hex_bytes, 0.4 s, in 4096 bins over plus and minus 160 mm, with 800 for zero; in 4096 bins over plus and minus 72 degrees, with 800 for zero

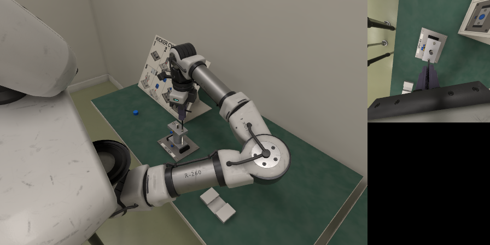R -1 488 591, 0 100 1, 36 0 93, 4. Base. Camera 669, 1 66 75, 100 -1 0

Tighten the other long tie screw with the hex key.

7FE7FF7FE81080530FFEC800800800
